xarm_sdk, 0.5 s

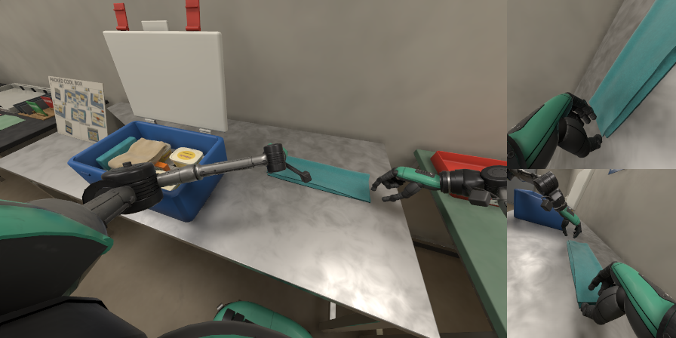R 568 -230 879, -9 40 -91, 52 80 30, 14, tips 15 26 125, 15 68 126, 7 43 74, -10 40 66, -22 39 60. L 586 133 872, 20 33 -92, -98 16 -15, 29, tips 15 -25 124, 21 -68 125, 4 -69 125, -13 -68 122, -27 -71 109. Base. Head 20 40. Camera 120 29 1332, 66 26 -71, 34 -94 -3
right.set_servo_cartesian([567.9, -230.4, 879.4, 161.6, -16.4, 152.0])
right.set_gripper_position(128)
right.move_thumb(15.1, 26.0, 124.6)
right.move_index(15.3, 67.7, 125.7)
right.move_middle(6.7, 43.0, 73.7)
right.move_ring(-9.8, 40.1, 65.8)
right.move_little(-21.7, 39.4, 59.6)
left.set_servo_cartesian([585.7, 133.4, 872.0, -170.7, 20.9, -96.0])
left.set_gripper_position(255)
left.move_thumb(14.8, -24.6, 123.9)
left.move_index(21.1, -68.3, 125.4)
left.move_middle(3.9, -68.5, 125.3)
left.move_ring(-12.6, -68.4, 121.9)
left.move_little(-27.5, -70.9, 108.9)
base.move(0.0, 0.0, 0.0)
head.move(20.1, 39.9)

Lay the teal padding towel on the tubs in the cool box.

right.set_servo_cartesian([551.6, -241.9, 916.6, 162.9, -14.8, 144.8])
right.move_thumb(15.2, 26.0, 124.6)
right.move_index(15.3, 67.5, 125.7)
right.move_middle(6.6, 43.0, 73.7)
right.move_ring(-9.9, 40.3, 65.2)
right.move_little(-21.5, 39.5, 59.8)
left.set_servo_cartesian([579.5, 123.1, 902.5, -171.5, 17.2, -103.1])
left.set_gripper_position(257)
left.move_thumb(14.8, -24.7, 123.9)
left.move_index(21.1, -68.8, 125.5)
left.move_middle(3.7, -69.1, 124.8)
left.move_ring(-12.4, -67.6, 121.9)
left.move_little(-27.4, -70.9, 108.8)
base.move(0.0, -0.2, 0.0)
